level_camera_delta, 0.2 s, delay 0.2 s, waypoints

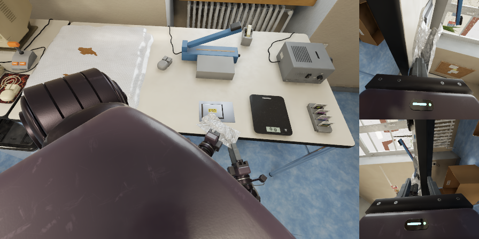R 229 718 264, -17 -5 98, 0 100 5, 44. L 185 702 353, 56 20 80, 2 -97 23, 0. Camera 1456, 0 87 49, 100 0 0

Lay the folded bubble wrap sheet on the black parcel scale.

R500500502499500500460 L500500500500499500501
